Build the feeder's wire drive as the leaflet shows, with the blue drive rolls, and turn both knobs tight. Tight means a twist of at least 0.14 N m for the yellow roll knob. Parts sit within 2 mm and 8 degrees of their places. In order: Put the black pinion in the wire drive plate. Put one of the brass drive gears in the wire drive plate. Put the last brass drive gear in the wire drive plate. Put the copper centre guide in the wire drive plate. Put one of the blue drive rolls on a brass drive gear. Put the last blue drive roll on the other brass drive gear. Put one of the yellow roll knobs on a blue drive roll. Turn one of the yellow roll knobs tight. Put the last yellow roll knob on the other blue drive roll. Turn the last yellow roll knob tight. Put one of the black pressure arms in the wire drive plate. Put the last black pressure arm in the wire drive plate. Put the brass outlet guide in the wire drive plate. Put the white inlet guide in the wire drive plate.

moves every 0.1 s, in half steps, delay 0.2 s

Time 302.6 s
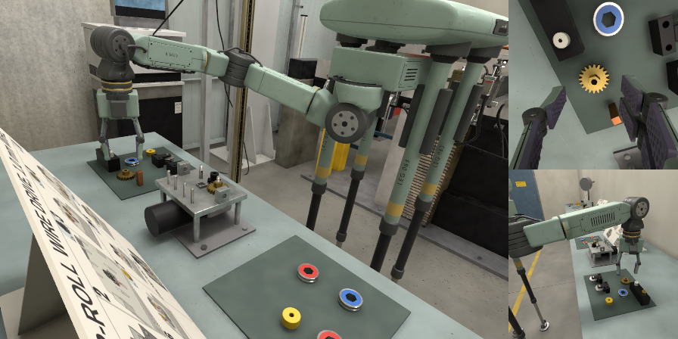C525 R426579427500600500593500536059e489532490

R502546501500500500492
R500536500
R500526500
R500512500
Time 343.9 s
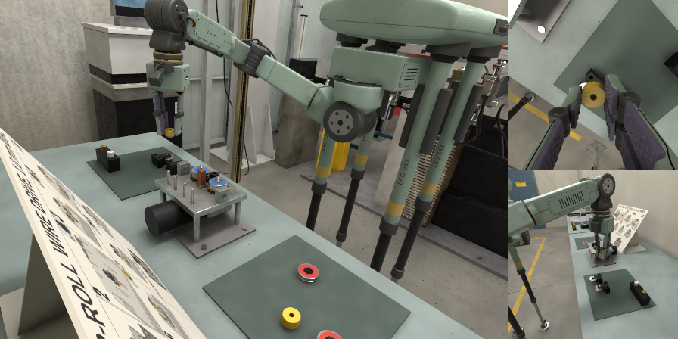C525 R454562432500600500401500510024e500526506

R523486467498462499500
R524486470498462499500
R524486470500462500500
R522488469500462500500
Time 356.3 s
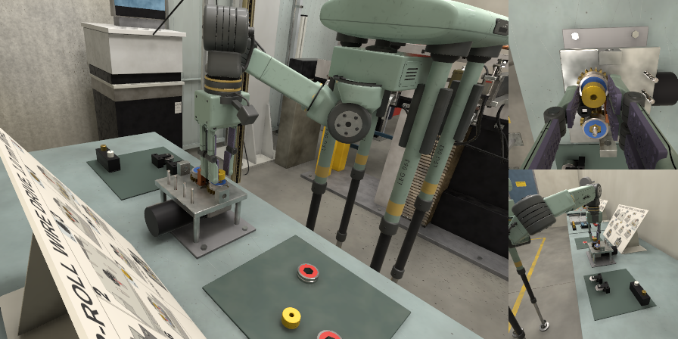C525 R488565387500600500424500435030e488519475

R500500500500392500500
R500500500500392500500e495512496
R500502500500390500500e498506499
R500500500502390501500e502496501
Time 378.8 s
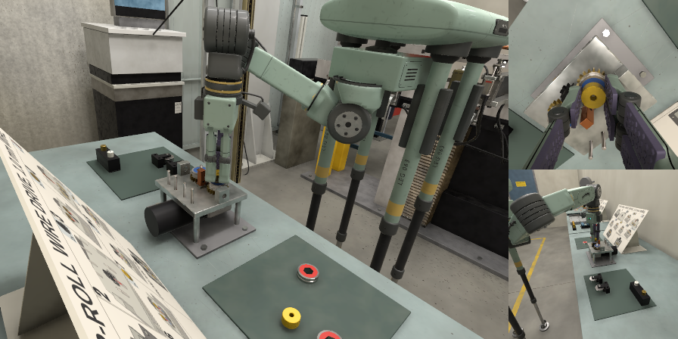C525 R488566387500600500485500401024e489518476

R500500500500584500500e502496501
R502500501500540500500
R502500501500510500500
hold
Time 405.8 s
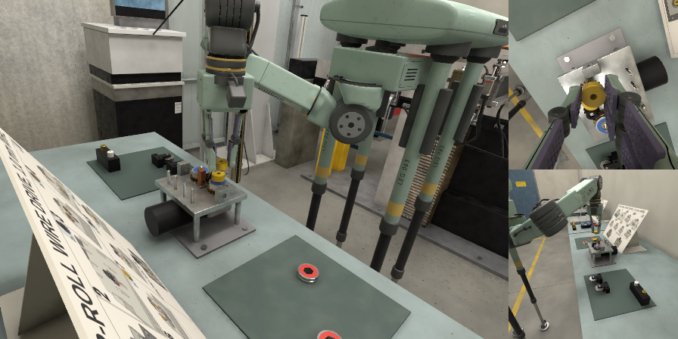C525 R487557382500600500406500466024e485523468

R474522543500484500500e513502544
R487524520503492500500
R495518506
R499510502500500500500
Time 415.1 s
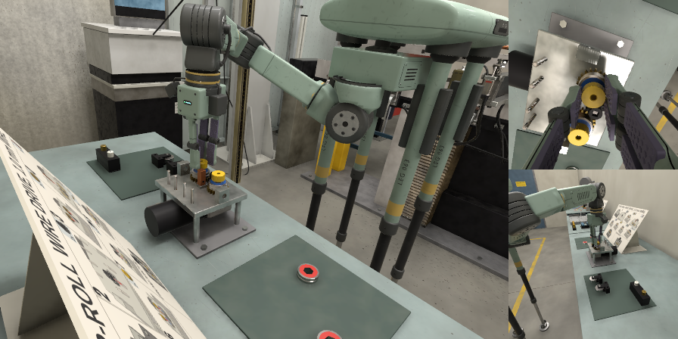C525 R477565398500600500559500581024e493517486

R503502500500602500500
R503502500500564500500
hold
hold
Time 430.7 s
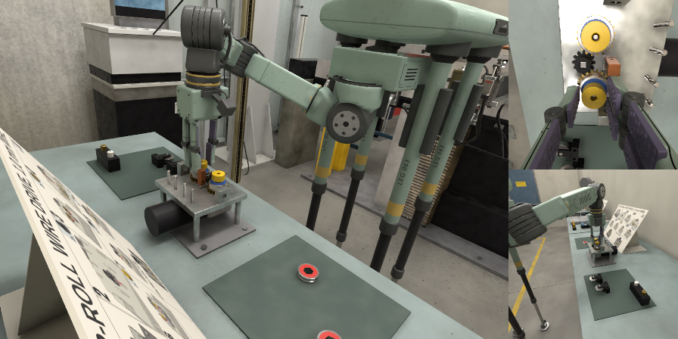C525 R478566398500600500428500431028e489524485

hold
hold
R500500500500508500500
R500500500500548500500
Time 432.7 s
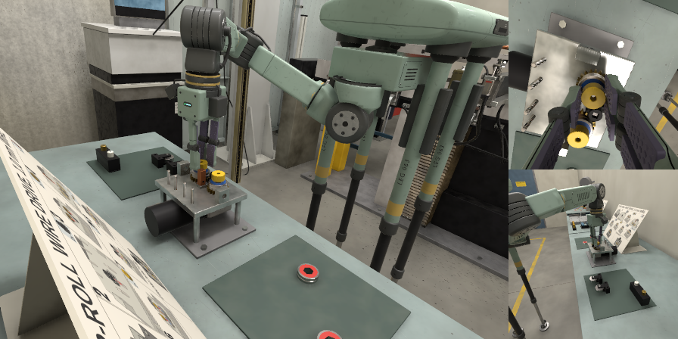C525 R477566398499600500558500581024e492517486

R503500500500602500500
R501500498500562500500
R501500498500522500500
hold
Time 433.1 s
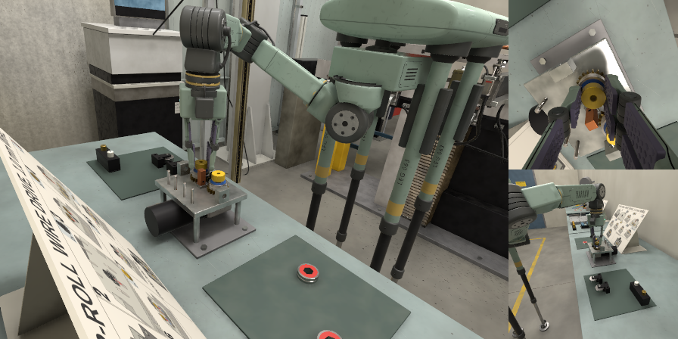C525 R477566398500600500598500518024e495513486

hold
R501500498500498500510
R501500498500498500506
hold
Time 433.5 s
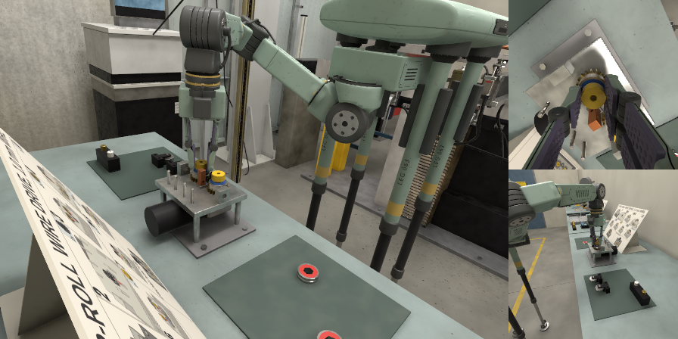C525 R477566398500600500599500513024e496511486

hold
R500498500500498500500
R500488500500484500500
R500478500500464500500e491514498
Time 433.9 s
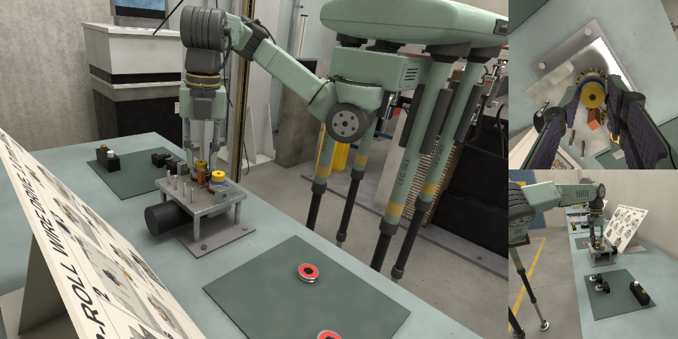C525 R478566398500600500599500514030e496511486

R498484499500436500500
R498496499500412500500
R500500500500400500500
R502500501501398498500
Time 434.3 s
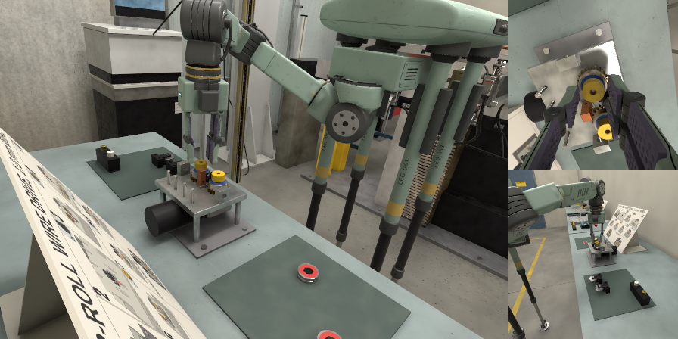C525 R477563398500600500588500548030e494514485

R500500500500400500500
R500502497500400500500
R501500498500400500500e494512495
R500500500501400498500
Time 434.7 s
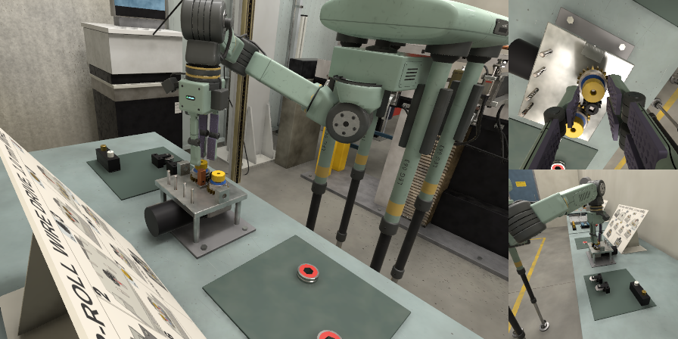C525 R477563398500600500529500596030e490523485

R500500503500398500500e502498501
R500502500500398500500e502498501
R500500500500400500500e504490501
R500500500500398500500
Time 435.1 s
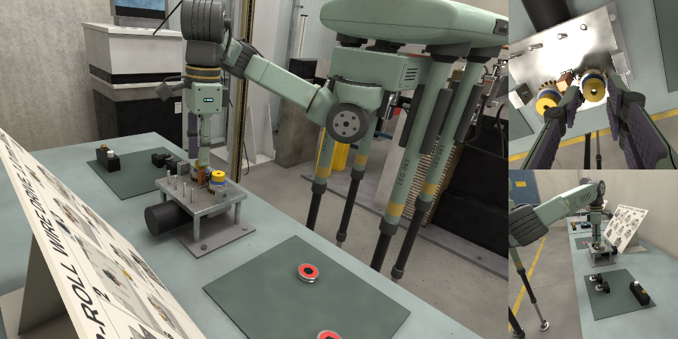C525 R478563398500600500454500589030e489525484

R500500500500400500500e498502499
R500500500501400498500e500498497
R500498500500398500500e503494500
R500500500500396500500e502498501
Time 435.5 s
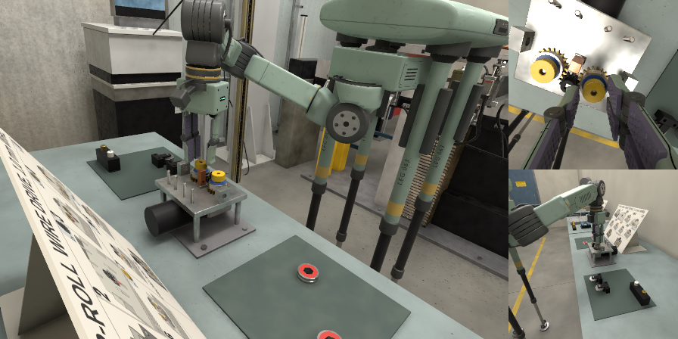C525 R478563397500600500406500533030e489525484

R500500500500398500500e497506498
R500502500501406498500e500500500
R500512500501424498500
R500520500500450500500
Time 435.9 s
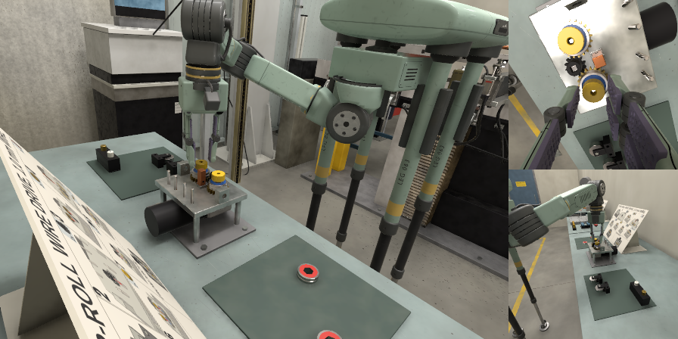C525 R478563398500600500409500458030e489525484

R500516500500476500500
hold
hold
R500500500500500500482
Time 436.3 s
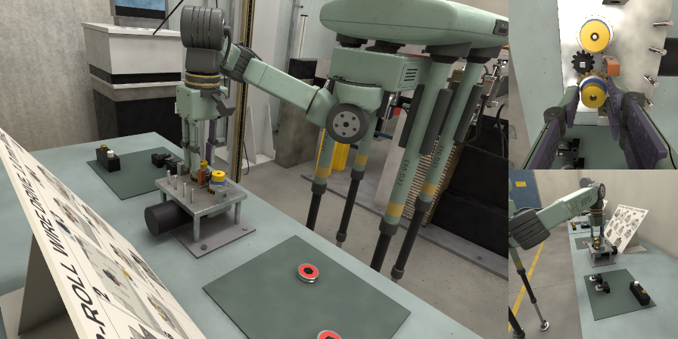C525 R478566398500600501428501431030e488528484

hold
hold
hold
hold
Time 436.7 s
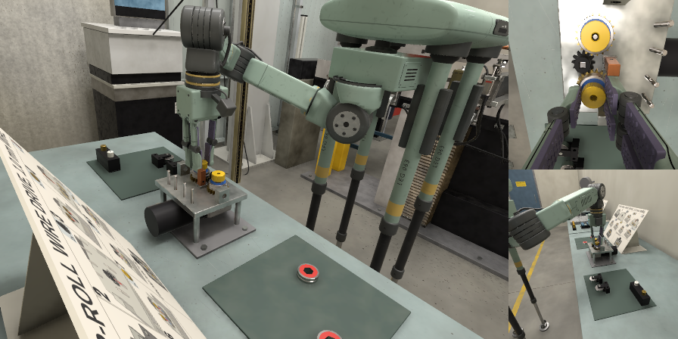C525 R478566398500600501428501431025e488528484

hold
R500500500500508500500
R500500500500548500500
R500500500499588502500
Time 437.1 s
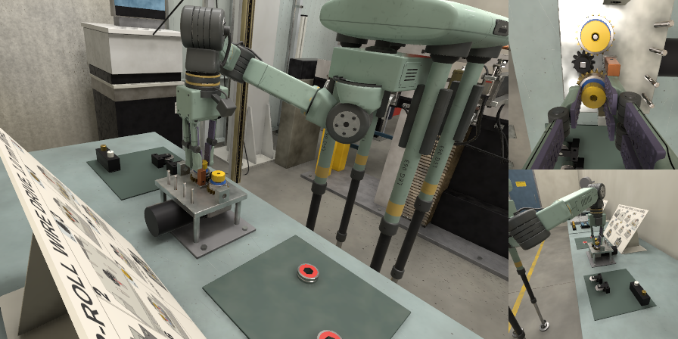C525 R478566398500600501427501432024e488528484

R500500500499606502500e521454512
R500500500500608500500
R502500501500610500500e512476504
R502500501502610501500e506490502
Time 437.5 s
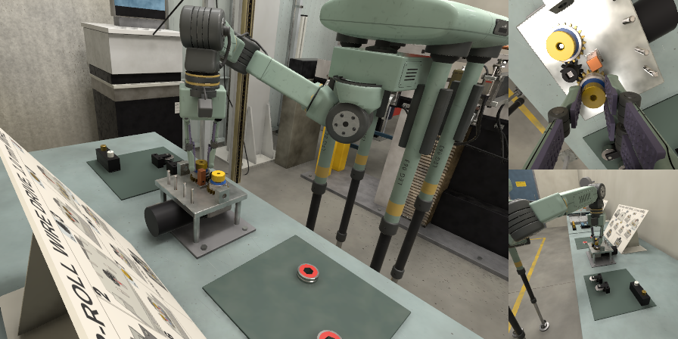C525 R478566398500600500400500490024e491521485

R502500501502608501500e503494500
R502500501500610500500e502496501
R502500501502608501500e497506500
R502500501502610501500e501498498
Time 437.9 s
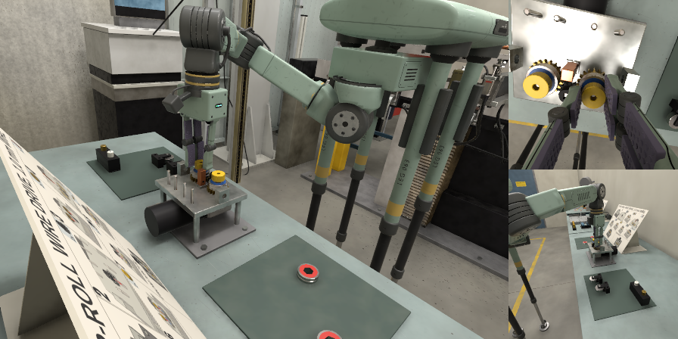C525 R477566398500600500426501567024e492518486

R502500501500608500500e500502500
R503500500500608500500e498502499
R503500500502608501500e497504498
R503500500500608500500e501496498
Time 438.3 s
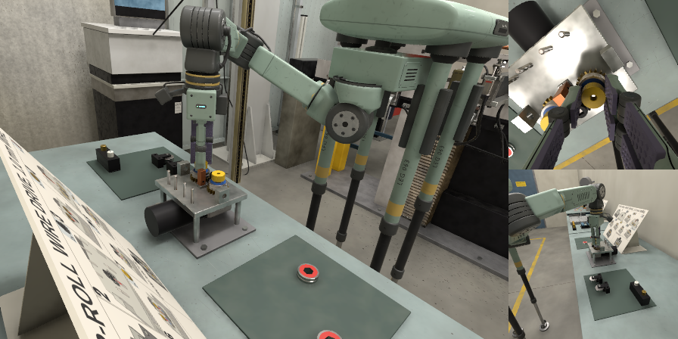C525 R477566398500600499501501600024e493518486

R503500500500608500500e500500500
R503500500500610500500
R503500500500610500500e506488499
R503500500500602500500e500498500
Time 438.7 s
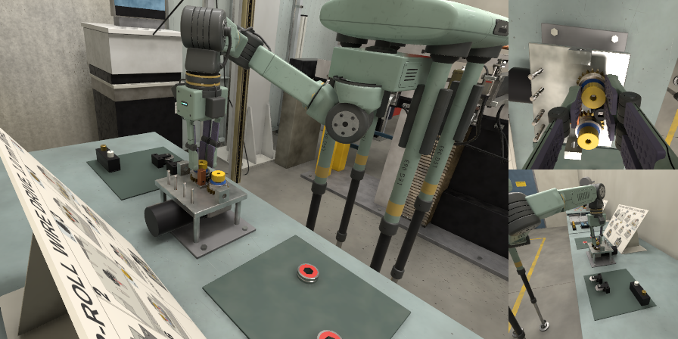C525 R477566398499600500574500567024e493517486

R503500500500564500500
R503500500500522500500
hold
R501500498500500500500
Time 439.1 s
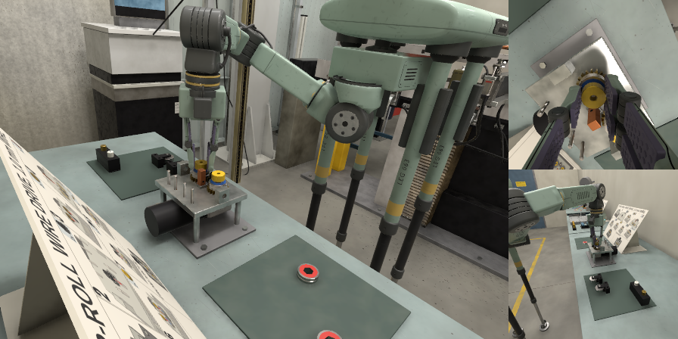C525 R477566398500600500599500514024e494515486

R501500498500500500510
R501500498500498500506
hold
hold
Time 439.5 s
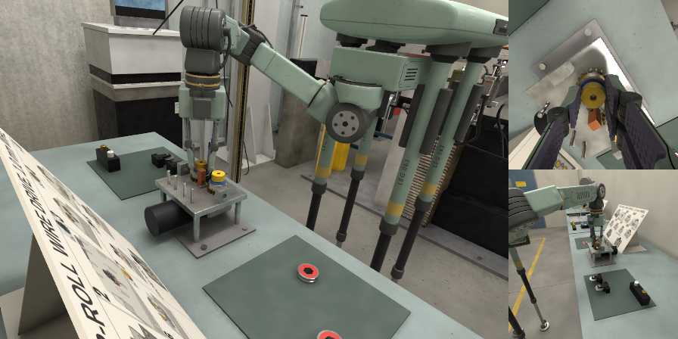C525 R478566398500600500599500513028e494515486

R500498500500498500500
R500488500500484500500
R500478500500464500500
R500484500500438500500
R500494500500414500500
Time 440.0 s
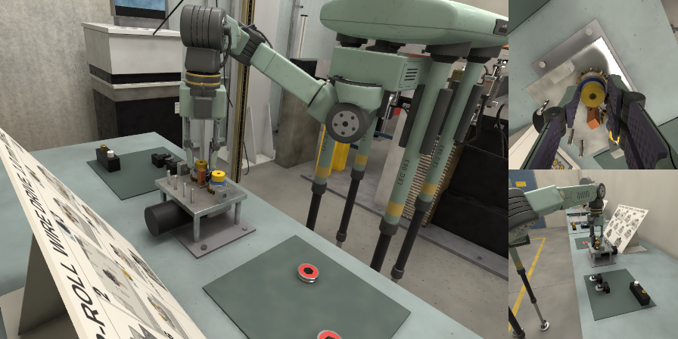C525 R478565398500600500598500519030e493515486

R500500500500402500500e478546495
R500500500500402500500
R500502500501400498500
R500502500501404498500e497504498
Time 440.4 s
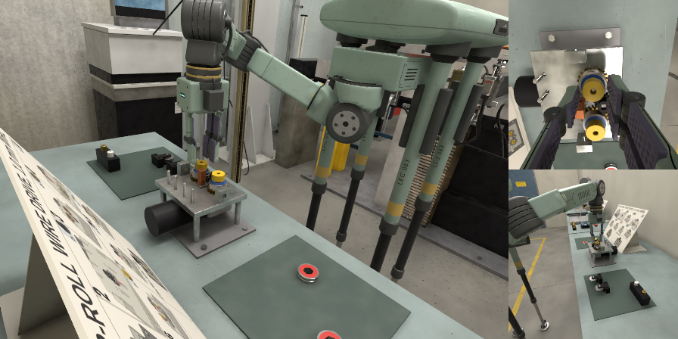C525 R478563398500600500571500570030e490521485

R498500499500404500500
R500498500500400500500e503494502
R500502500500400500500
R500500500500402500500e502498501
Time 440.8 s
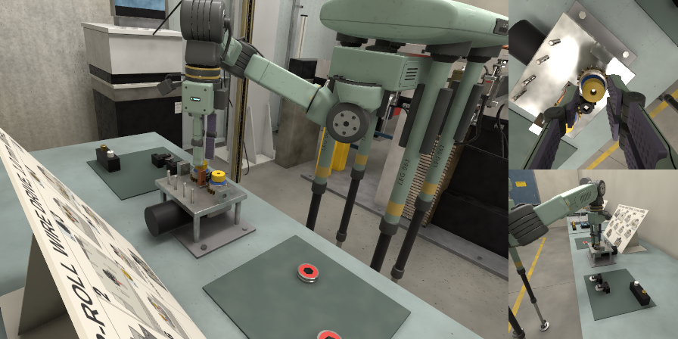C525 R478563398500600500505500600030e488525484

R501500498500404500500e502496501
R500500500500400500500e503492502
R500500500500400500500e502498501
R499500502501402498500e498504499
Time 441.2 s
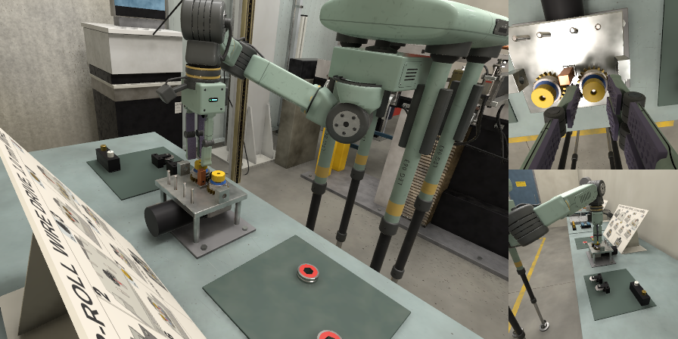C525 R478563398500600500436500577030e489525484

R500500500501400498500e500498500
R500502500498408499500
R502512501500430500500e497510500
R500522500500452500500e505494507
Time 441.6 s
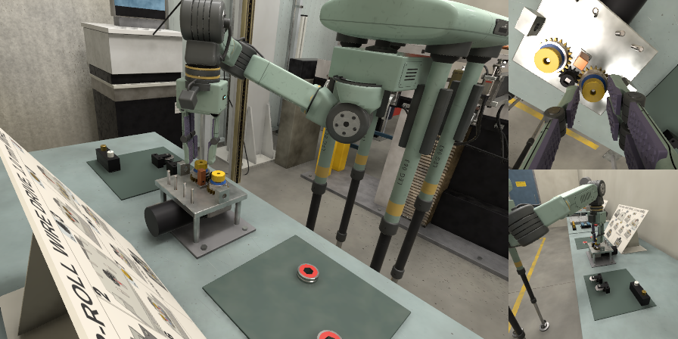C525 R478563398500600500401500511030e489525484

R500516500500476500500e508486506
R500504500500492500500
R500500500
R500500500500500500482
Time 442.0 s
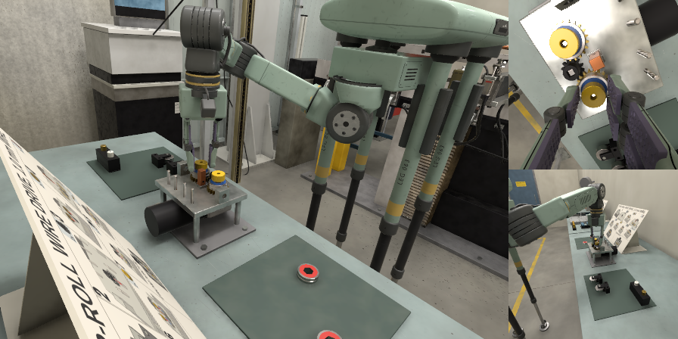C525 R478566398500600500404500473030e489525485

hold
hold
hold
hold
